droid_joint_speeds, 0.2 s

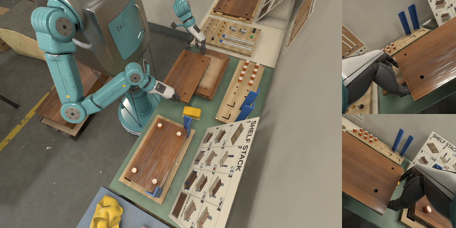R joints 13 36 -33 132 16 -79 54, 395 -147 111, 1 23 -97, 100 -1 1, 47, tips 14 5 124, 15 89 125, 6 44 74. L joints 31 53 -55 132 20 -71 73, 396 164 112, 0 -23 -97, -100 0 0, 46, tips 13 -5 124, 15 -89 125, 6 -43 74. Torso joints 361. Base. Camera 634 -520 808, -25 38 -89, 90 44 -6

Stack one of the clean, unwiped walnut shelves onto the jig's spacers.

[0.01, -0.02, -0.01, 0.00, -0.02, -0.02, 0.00, 0.52, 0.000, 0.000, 0.000, 0.000, 0.000, 0.000, 0.000, 0.000, 0.000, -0.01, 0.02, 0.01, 0.00, 0.01, 0.03, 0.00, 0.53, 0.000, 0.000, 0.000, 0.000, 0.000, 0.000, 0.000, 0.000, 0.000, 0.000, 0.000, -0.023, 0.00]
